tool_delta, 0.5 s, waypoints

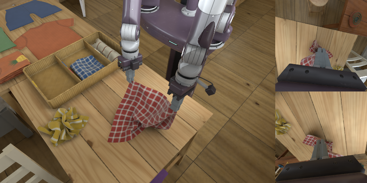R -38 637 561, -3 98 -18, 82 13 55, 1. L 137 588 378, -13 97 -22, -70 -24 -67, 2. Base. Camera 831, 0 79 61, 100 1 0

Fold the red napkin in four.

R526491426508496488499 L495503459500501500501 B500500500
